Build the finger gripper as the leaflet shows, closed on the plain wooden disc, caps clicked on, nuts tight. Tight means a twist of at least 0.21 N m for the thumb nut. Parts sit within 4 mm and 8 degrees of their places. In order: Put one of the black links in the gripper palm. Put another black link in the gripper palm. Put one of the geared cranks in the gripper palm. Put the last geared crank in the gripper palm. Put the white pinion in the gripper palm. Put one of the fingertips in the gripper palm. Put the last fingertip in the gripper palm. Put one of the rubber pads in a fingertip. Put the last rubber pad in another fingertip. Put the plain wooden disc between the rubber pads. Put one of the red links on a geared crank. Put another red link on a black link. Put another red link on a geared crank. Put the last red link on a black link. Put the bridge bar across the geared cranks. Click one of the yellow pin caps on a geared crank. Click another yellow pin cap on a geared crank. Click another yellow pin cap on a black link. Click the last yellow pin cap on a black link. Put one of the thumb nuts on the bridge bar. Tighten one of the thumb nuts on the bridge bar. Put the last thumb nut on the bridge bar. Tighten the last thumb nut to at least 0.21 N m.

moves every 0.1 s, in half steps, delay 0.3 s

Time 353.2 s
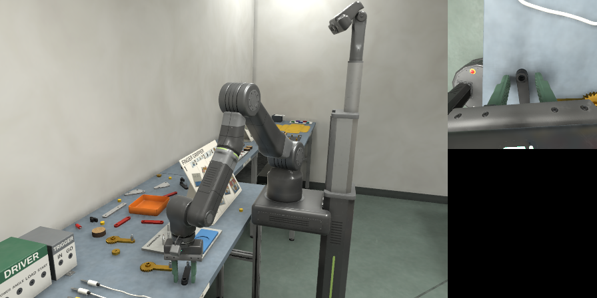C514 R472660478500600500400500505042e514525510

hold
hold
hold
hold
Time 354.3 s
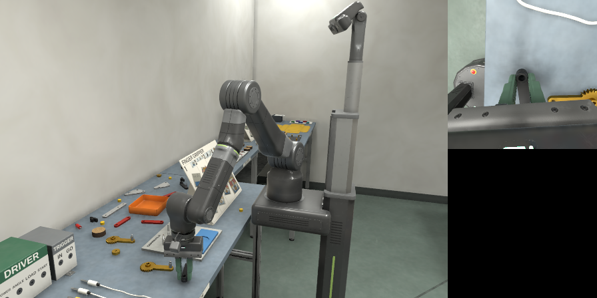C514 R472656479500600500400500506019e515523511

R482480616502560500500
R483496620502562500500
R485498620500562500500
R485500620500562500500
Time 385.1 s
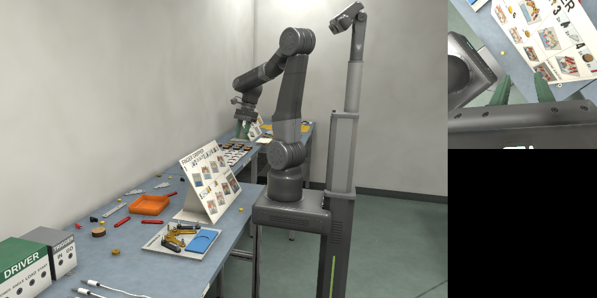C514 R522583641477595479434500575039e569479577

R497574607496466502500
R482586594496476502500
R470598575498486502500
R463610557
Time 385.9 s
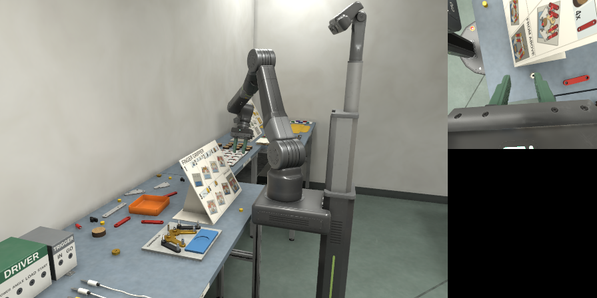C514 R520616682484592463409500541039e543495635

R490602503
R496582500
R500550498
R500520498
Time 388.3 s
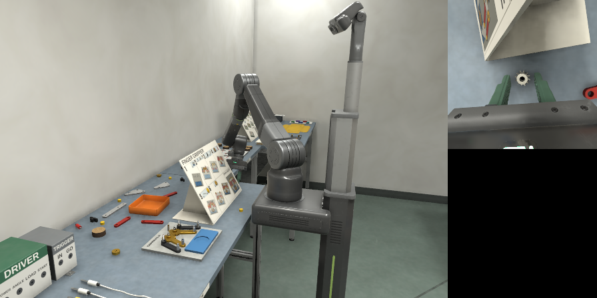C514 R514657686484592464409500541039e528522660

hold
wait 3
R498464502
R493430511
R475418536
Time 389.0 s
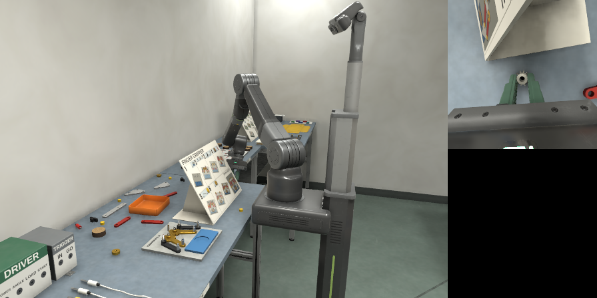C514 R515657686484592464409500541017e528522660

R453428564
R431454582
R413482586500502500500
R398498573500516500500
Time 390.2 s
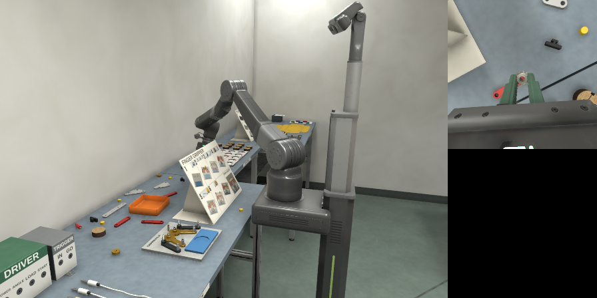C514 R466640709473592472428501569017e512529657

R408498408500542500500
R415498401500542500500
R421498397500542502500
R426498394500542502500
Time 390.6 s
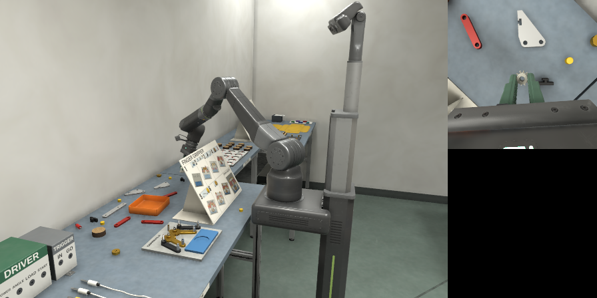C514 R442640693466592482454500589017e502525644

R430498390500542500500
R434498387500540500500
R440496385500540500500
R445498382500536500500
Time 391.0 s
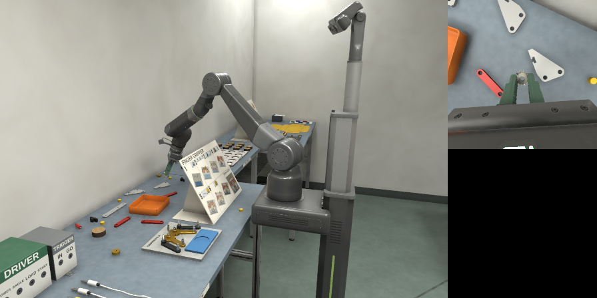C514 R424640671462592494484500599017e494520627

R449498380500528502500
R455498377500516502500
R461500377
R469500376498502500500
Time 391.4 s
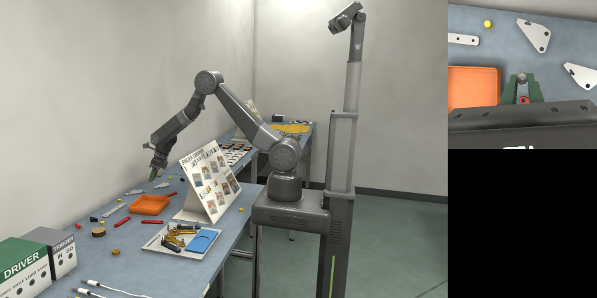C514 R410640646462592505514500599017e486518608

R475500374
R483498371
R491498370
R501498373
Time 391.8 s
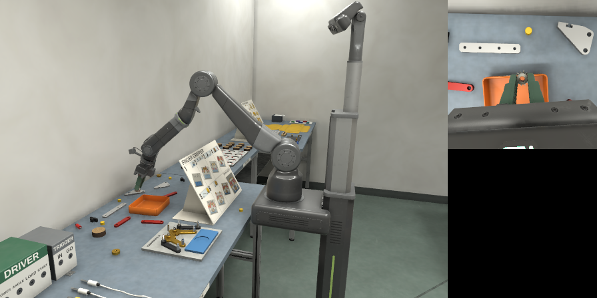C514 R401640619462592508521500598017e482518591

R515498374
R533498377
R552498383
R573498397
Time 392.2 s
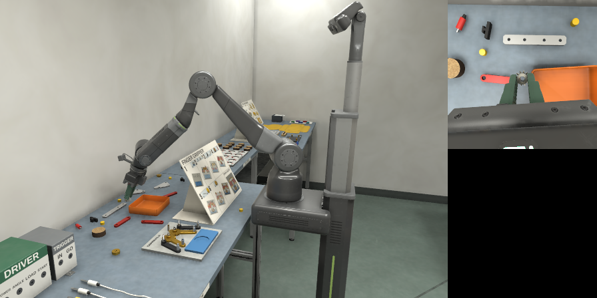C514 R398640594462592508521500598017e482518575

R593498415
R609498438
R617500460
R609504480
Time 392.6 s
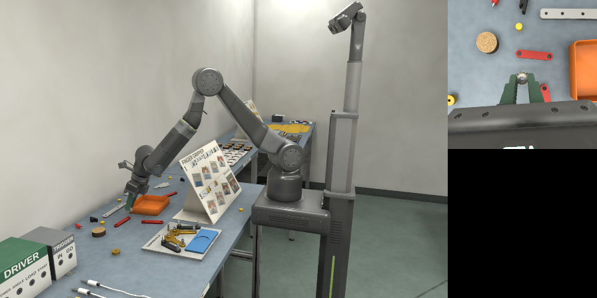C514 R409640565462592509521500598017e488514561

R594508496
R582514501
R565526504
R547534506
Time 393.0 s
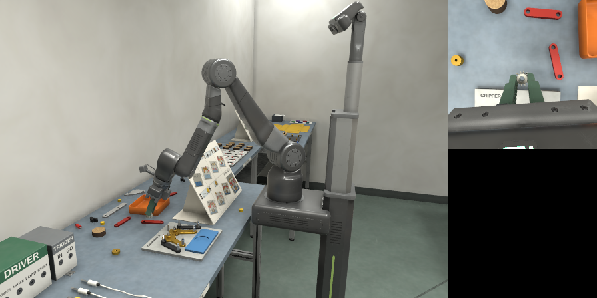C514 R432640554462592509521500598017e498506557

R525526506
hold
hold
hold
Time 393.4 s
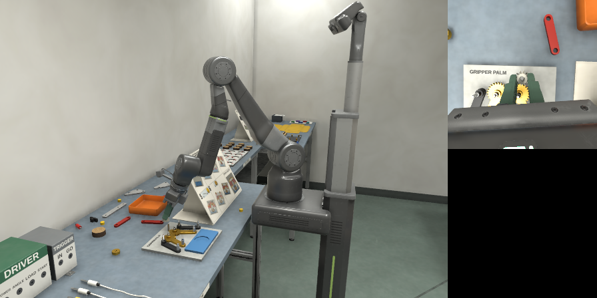C514 R447645554462592508521500598017e497506562

hold
hold
R502500504
R503500506
R502498504
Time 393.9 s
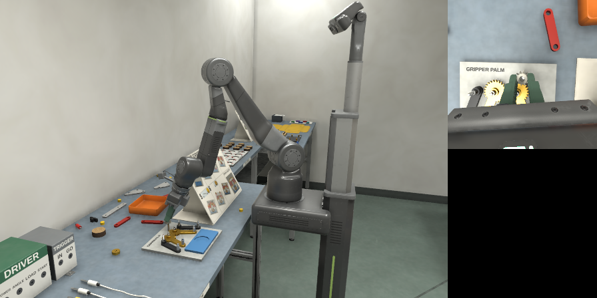C514 R447646554462592508521500598017e496506563

hold
hold
hold
R502502500
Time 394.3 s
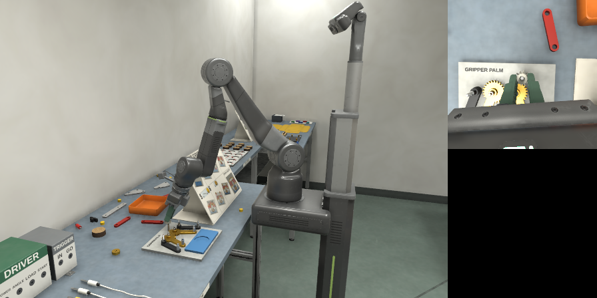C514 R447646555462592508521500598017e496506564

R502506500
R502518500
R502528500
R502532502
R502530502500500500510
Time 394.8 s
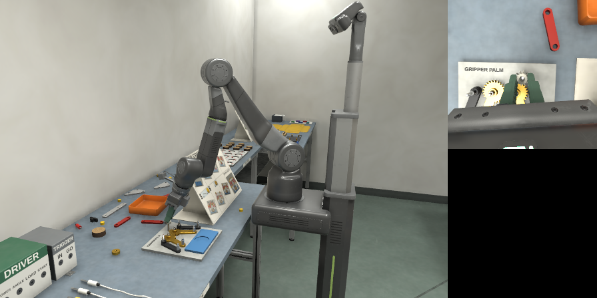C514 R448647555462592508521500598017e495507564

R502518500500500500507
hold
hold
hold
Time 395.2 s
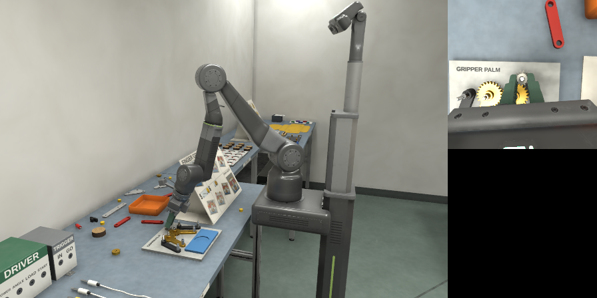C514 R448654555462592508521500598017e489512564

hold
R502498502
hold
hold
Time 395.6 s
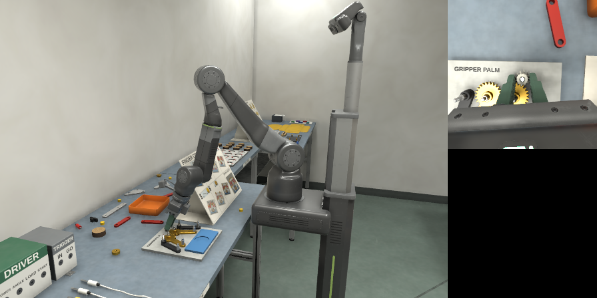C514 R448654555462592508521500598024e489513564

R500464502
R496432500500500500540
R478436500500500502540
R456462502500502502540
R444472503500504500540
R438474503502504500540
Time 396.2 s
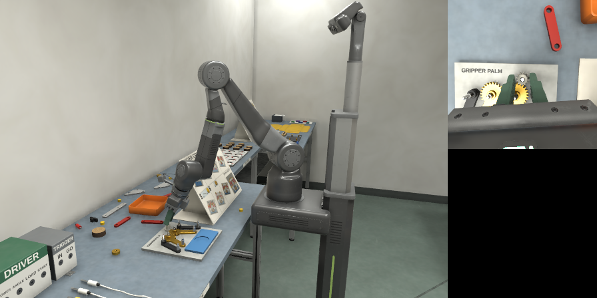C514 R447649555462592508521500598024e495507563

R415484512502506500540
R391494522500508500540
R383498538500508500540
R389498560502506500500
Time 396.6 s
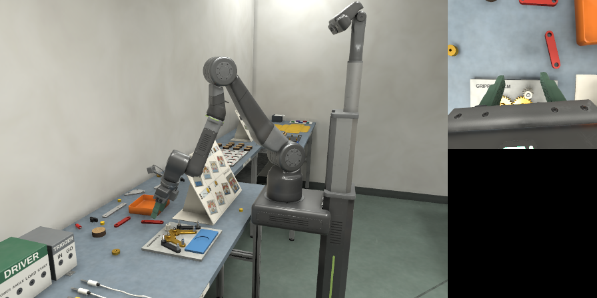C514 R435640555462592509523500597064e498505558

R405498583502506502500
R423500601502508502500
R444500615500508502500
R463500624500508500500
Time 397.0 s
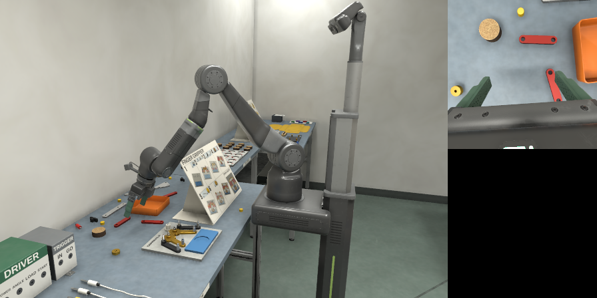C514 R411640563463592510528500596110e489513560

R481500630502508500500
R492502631502508502500
R500502631500508502500
R503504630500506500500
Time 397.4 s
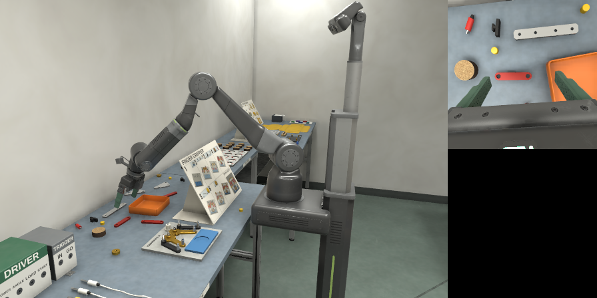C514 R398640587464592512533500594110e482519572

R501508630500506500500
R499510629500508500500
R491510627502508500500
R481512624502508502500
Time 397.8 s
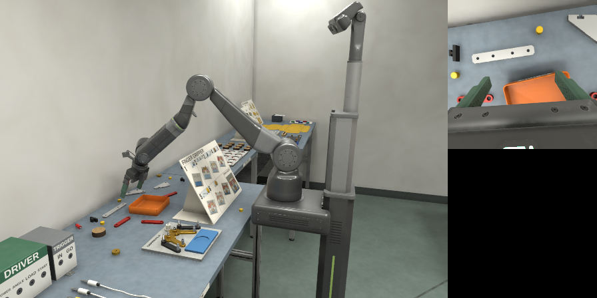C514 R396641616464592514538500592110e479521588

R464520618500508502500
R453526605500506500500
R456532572502504500500
R469532539
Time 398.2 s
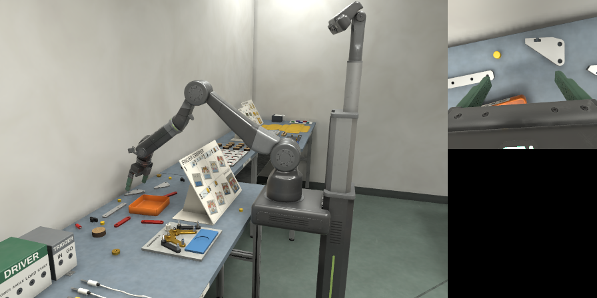C514 R395644641465592516543500591110e476529603

R483518514
hold
R502498500500502500500
hold
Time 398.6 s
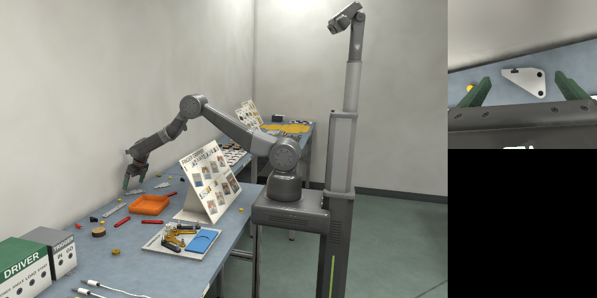C514 R385651661466592518546500589110e471544612

hold
R502498498
hold
R502498496
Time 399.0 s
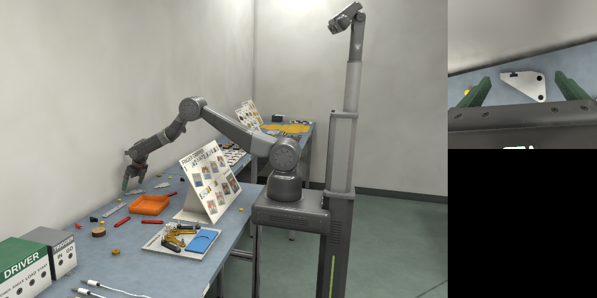C514 R384652662466592518547500588110e470545613

R502498496
hold
hold
R504516500
R504534500
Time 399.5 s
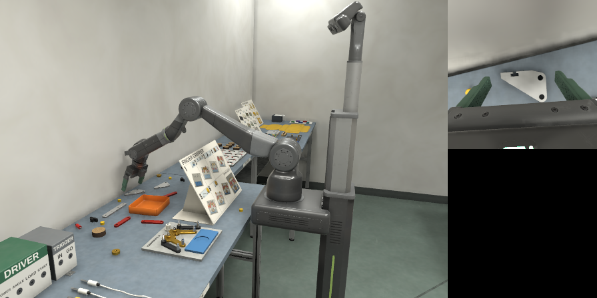C514 R384652661466592518547500588110e470545612

R502536500
R500526500
R502512500
R502502500
hold
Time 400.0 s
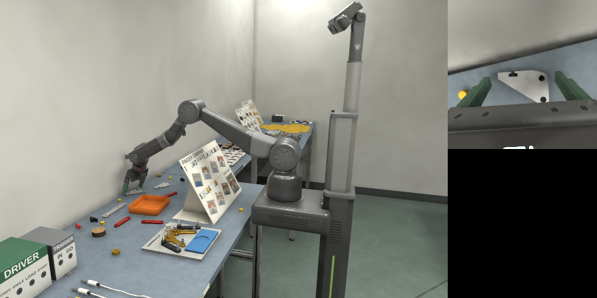C514 R384657661466592518547500588110e469548613

R502498500500500500460
R502498500500500500460
R502498500500500502460
R502498500500500502460
R502498500500500500460
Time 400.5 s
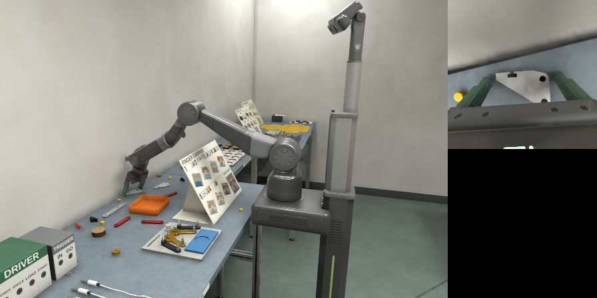C514 R384660661466592518547500588110e468550613

R502498498500500500490
R502498498500500500490
R502498500500500500490
hold
hold
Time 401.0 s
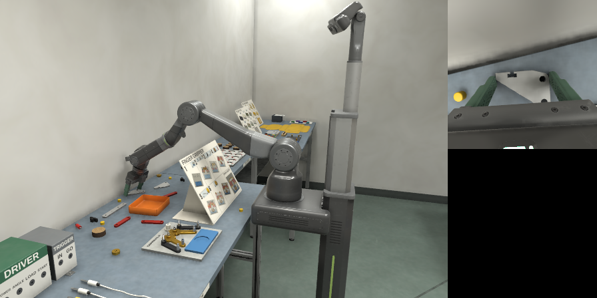C514 R384660661466592518547500588090e468550613

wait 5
R500498500
hold
hold
hold
R504464500
R512428495
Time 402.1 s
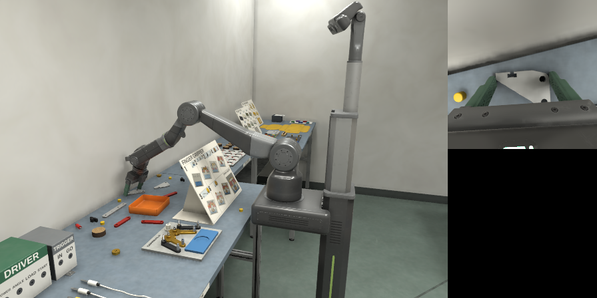C514 R384660661466592518547500588090e468550613

R534406481
R559410463
R571436436
R572470407
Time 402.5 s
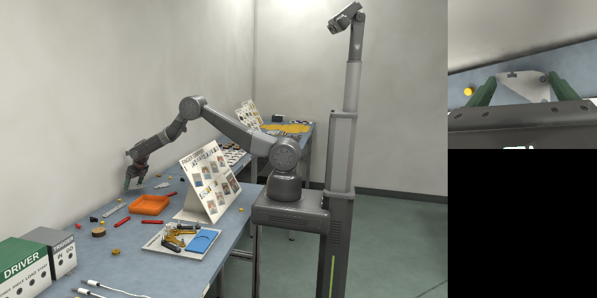C514 R385652661465592518547500588090e470544613

R556490387
R539496376
R523500373
R513500372
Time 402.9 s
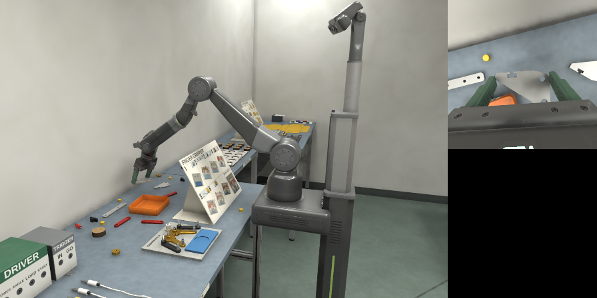C514 R399639648465592518547500588090e480523604

R507500371
R500498369
R498498370
R501498371500498500500
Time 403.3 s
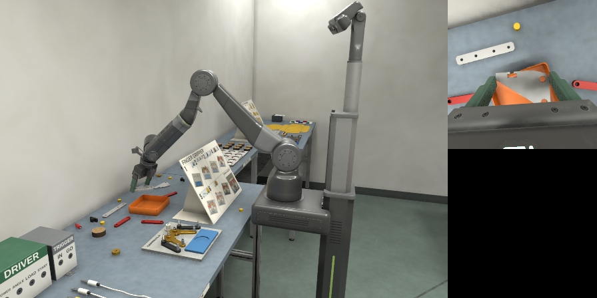C514 R405639617466592519547500588090e483517589

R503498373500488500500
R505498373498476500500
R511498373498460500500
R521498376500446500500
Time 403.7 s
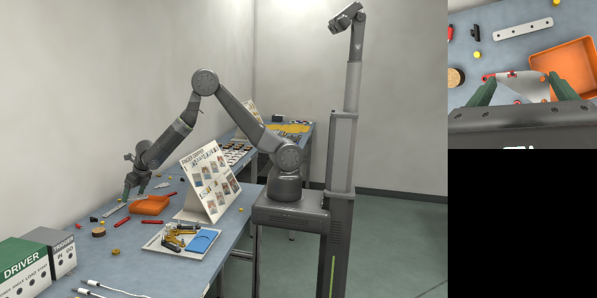C514 R404639588465592519546499589090e484516573

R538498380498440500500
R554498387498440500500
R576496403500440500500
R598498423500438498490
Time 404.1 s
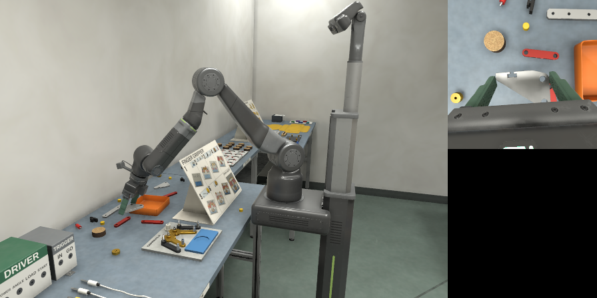C514 R407639560461592506514499599090e488514560

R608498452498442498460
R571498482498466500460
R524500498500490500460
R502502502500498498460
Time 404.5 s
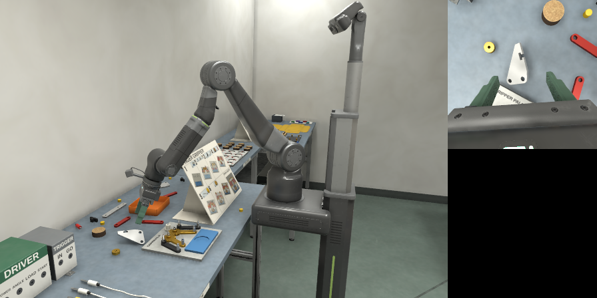C514 R425638540463592488469499595080e497509552

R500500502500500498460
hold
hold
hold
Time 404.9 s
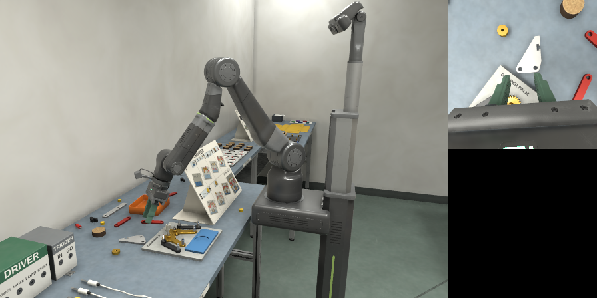C514 R430639538465592484459500591040e500506552

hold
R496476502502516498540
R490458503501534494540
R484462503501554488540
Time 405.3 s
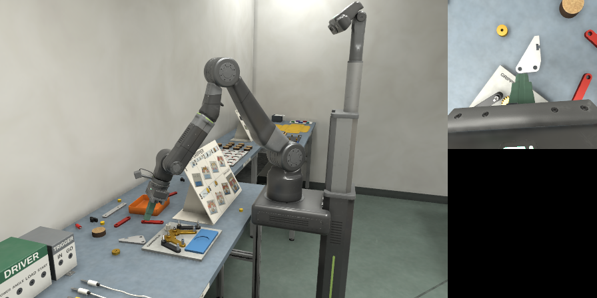C514 R431639538465592485460500592000e500506552

R478476506502570482540
R474486506500576480540
R474492506496576480540
R477498508494576482537
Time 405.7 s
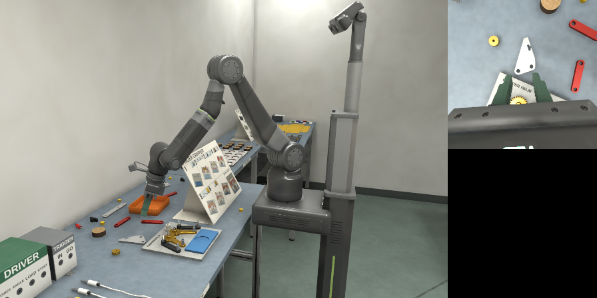C514 R428632539469595496490501600045e503504552

R476504506492576483500
R476516506488576483500
R477530508487576485500
R478558506487568489500
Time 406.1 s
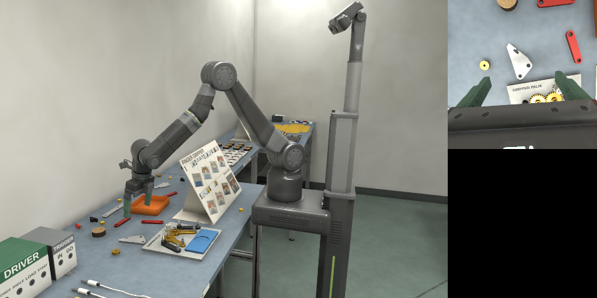C514 R422631540485599508547500588110e498509550

R482582504487558493500
R490578503492536497500
R496556502496514498500
R502528502
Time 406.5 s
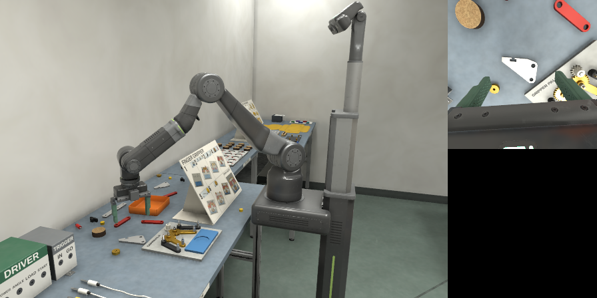C514 R416641541498600502586500551110e487519550

R502508502
hold
hold
hold
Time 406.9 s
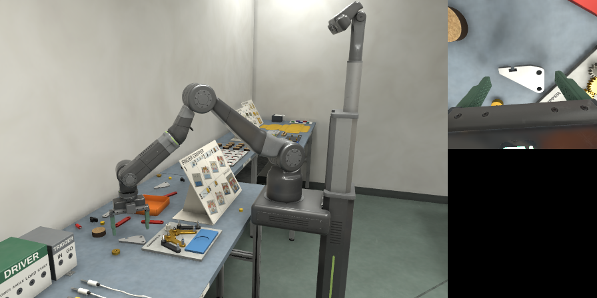C514 R415652542500600500591500541110e480528550

R502518500
R502538498
R502542500
R500530500
R502514502
hold
